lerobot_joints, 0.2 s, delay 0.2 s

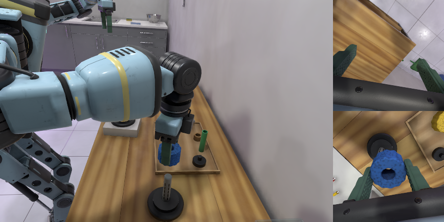R joints 103 91 -82 100 -89 92 -126, 376 -564 177, 0 1 -100, 71 71 1, 55. L joints 117 38 -65 112 -72 115 -101, 397 172 356, 0 0 -100, 0 100 0, 110. Torso joints 465. Base. Camera 174 -893 518, 42 76 -50, 89 -45 7
{"right_j1.pos": 102.7, "right_j2.pos": 90.9, "right_j3.pos": -81.9, "right_j4.pos": 100.1, "right_j5.pos": -89.1, "right_j6.pos": 91.5, "right_j7.pos": -125.8, "right_grip.pos": 50, "left_j1.pos": 117.0, "left_j2.pos": 38.1, "left_j3.pos": -64.7, "left_j4.pos": 111.6, "left_j5.pos": -71.6, "left_j6.pos": 115.0, "left_j7.pos": -100.9, "left_grip.pos": 100, "t1.pos": 464.8, "forward.pos": 0.0, "left.pos": 0.0, "turn_left.pos": 0.0}

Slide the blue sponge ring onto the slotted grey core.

{"right_j1.pos": 100.2, "right_j2.pos": 93.1, "right_j3.pos": -83.1, "right_j4.pos": 98.5, "right_j5.pos": -89.8, "right_j6.pos": 87.7, "right_j7.pos": -128.5, "right_grip.pos": 41, "left_j1.pos": 117.1, "left_j2.pos": 38.1, "left_j3.pos": -64.7, "left_j4.pos": 111.6, "left_j5.pos": -71.6, "left_j6.pos": 115.1, "left_j7.pos": -100.9, "left_grip.pos": 100, "t1.pos": 464.7, "forward.pos": -0.2, "left.pos": -0.1, "turn_left.pos": 0.0}
